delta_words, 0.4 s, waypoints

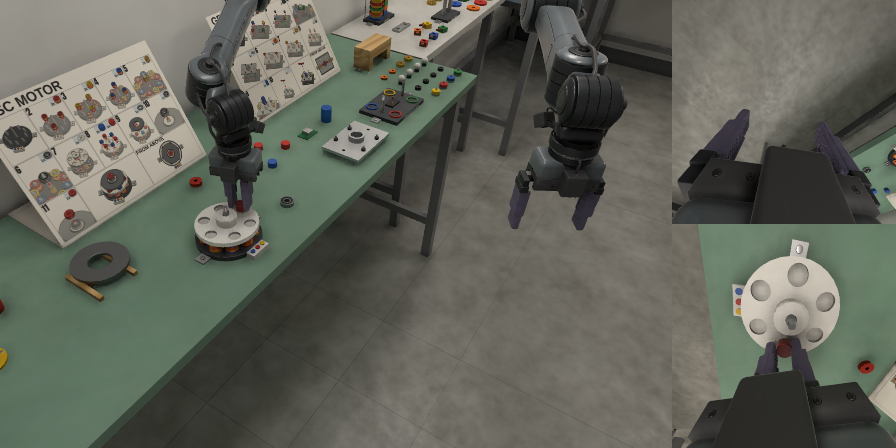R -180 715 899, 0 100 0, -97 0 23, 23. L 354 560 675, 0 100 0, -100 0 0, 94. Base. Camera 788, 2 65 76, 100 -3 0

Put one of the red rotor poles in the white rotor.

R right 1 down 3 away 2 close 5 B500500500
